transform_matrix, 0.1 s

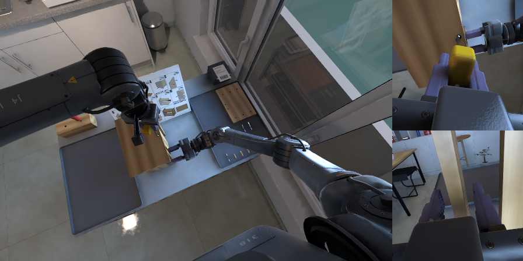R 388 43 190, 2 100 0, 100 -2 0, 42. L 458 41 427, 0 0 -100, -45 -89 0, 26. Base. Camera 209 -21 965, 30 -13 -94, -40 -92 0
right matrix: 0.002 1.000 0.019 0.388 0.003 -0.019 1.000 0.043 1.000 -0.002 -0.003 0.190; gripper: 0.042
left matrix: 0.894 -0.449 0.002 0.458 -0.449 -0.894 0.002 0.041 0.001 -0.002 -1.000 0.427; gripper: 0.026
base: 0.000 0.000 0.000

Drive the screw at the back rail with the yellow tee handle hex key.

right matrix: 0.002 1.000 0.023 0.398 0.003 -0.023 1.000 0.009 1.000 -0.002 -0.003 0.191; gripper: 0.082
left matrix: 0.894 -0.449 0.002 0.458 -0.449 -0.894 0.003 0.041 0.000 -0.003 -1.000 0.427; gripper: 0.000
